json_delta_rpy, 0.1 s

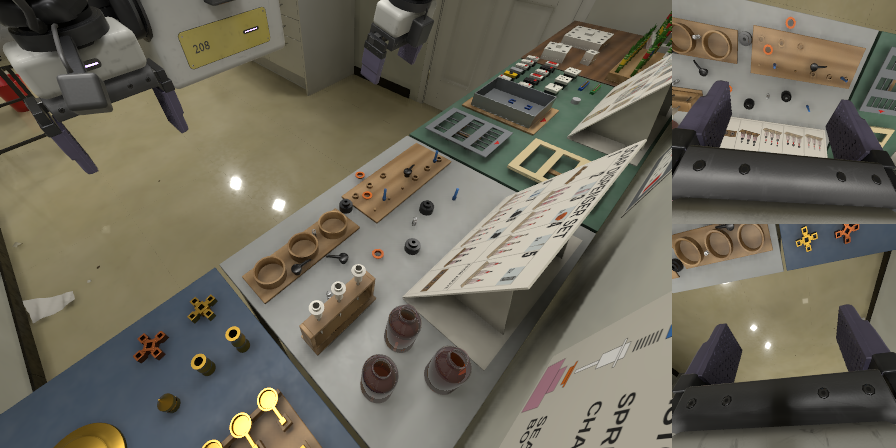R 408 -299 406, -1 -1 -100, 0 -100 1, 94. L 425 142 350, -24 0 -97, 0 100 0, 94. Base. Camera 789 -329 608, -47 41 -78, 69 73 -3

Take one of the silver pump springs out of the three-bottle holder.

{"right": {"position": {"x": -7.6, "y": 15.8, "z": -12.3}, "rotation": {"roll": 0.5, "pitch": 0.5, "yaw": 0.0}}, "left": {"position": {"x": -3.5, "y": 12.5, "z": -13.8}, "rotation": {"roll": 0.0, "pitch": 3.8, "yaw": 0.0}}}
